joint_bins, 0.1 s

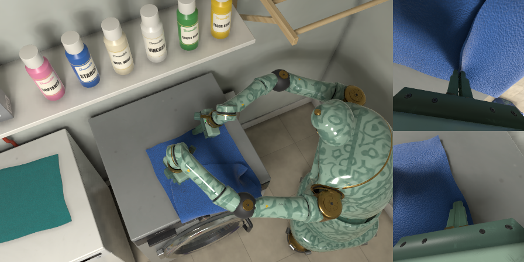R joints 130 -5 -86 59 -131 87 1, 746 99 870, 55 20 -81, 58 -79 20, 0. L joints 132 28 -81 47 132 -137 125, 744 328 892, 9 11 -99, -83 55 -2, 4. Torso joints 47. Camera 458 750 2305, 18 -41 -90, -93 -36 -2

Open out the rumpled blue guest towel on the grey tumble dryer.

127 132 128 127 129 126 123 1 127 126 134 126 117 140 118 0 128
